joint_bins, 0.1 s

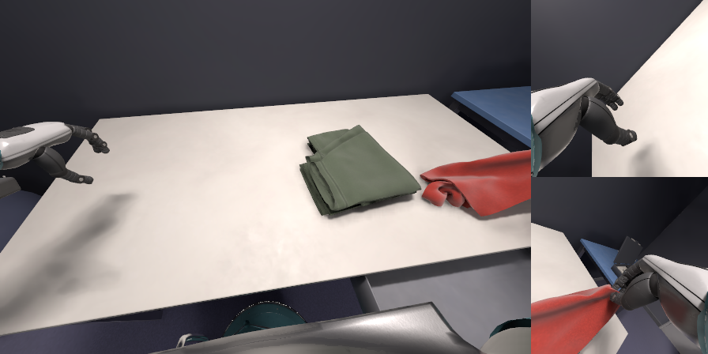R joints 107 114 -82 98 -129 59 -128, 357 -757 1019, 23 -26 -94, 47 -81 34, 0, tips 16 41 123, 21 56 125, 4 56 125. L joints 31 85 -9 136 60 -60 44, 483 316 983, 25 -4 -97, -95 17 -26, 56, tips 15 -11 125, 22 -82 125, 4 -83 125. Torso joints 214. Base. Head -8 52. Camera 182 -10 1260, 61 -8 -79, -14 -99 0

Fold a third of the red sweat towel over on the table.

127 131 136 136 127 133 127 0 127 124 130 128 131 130 128 130 129 128 128 128 128 128 128 128 151 128 128 128 128 128 128 128 128 128 128 128 128 128 128 128
